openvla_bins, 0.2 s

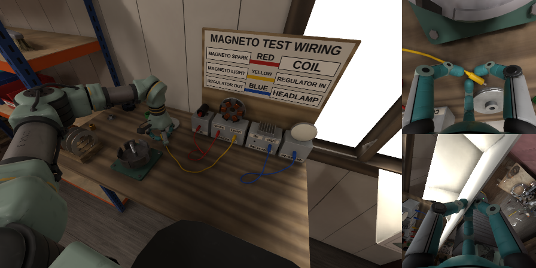R 623 102 159, 0 75 67, -40 61 -68, 0, tips 0 -11 146, 4 2 146, -5 2 145. L -160 28 725, 0 75 67, -99 -7 8, 22, tips 0 19 133, 16 -9 132, -17 -10 132. Base. Head 23 42. Camera 506, 0 -74 -67

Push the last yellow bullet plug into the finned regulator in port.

128 128 128 128 128 128 61 128 128 128 128 128 128 128 128 128 128 129 128 128 128 128 40 128 128 128 128 128 128 128 128 128 128 128 128 128 128
